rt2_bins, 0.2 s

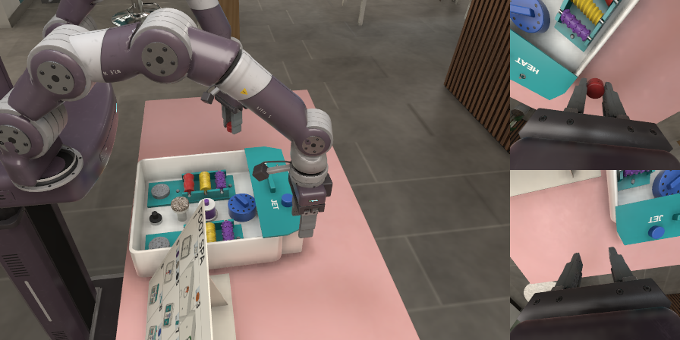R 551 -286 1002, 0 1 -100, -2 100 1, 50. L 443 144 951, 0 0 -100, -51 86 1, 31. Base. Camera 380 -839 1637, 10 75 -66, 99 -13 0

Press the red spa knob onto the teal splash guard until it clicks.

0 128 128 128 128 128 128 119 145 111 129 129 127 106 255 128 128 128
